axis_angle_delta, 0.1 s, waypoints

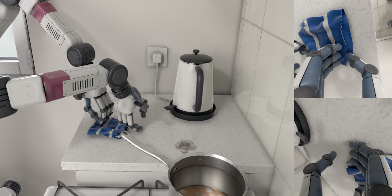R 795 57 939, 31 38 -87, -56 -67 -49, 30, tips 0 -24 145, 23 23 146, 0 23 146, -23 24 146. L 655 79 932, 23 -10 -97, -89 39 -25, 11, tips 0 15 145, 23 -12 146, 0 -13 146, -23 -13 146. Camera 843 -807 1416, -2 91 -41, 100 2 0

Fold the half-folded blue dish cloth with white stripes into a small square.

right position: 0.0 0.0 0.0; gripper: 3.1; thumb: 0.0 -0.1 -0.1; index: 0.0 0.0 0.0; middle: 0.0 0.0 0.0; ring: 0.0 0.0 0.0
left position: 0.3 0.0 -0.2; rotation: -0.56 -0.83 0.02 0.7; gripper: 1.4; thumb: 0.0 0.3 0.1; index: 0.0 0.0 0.1; middle: 0.0 0.0 0.1; ring: 0.0 0.0 0.1
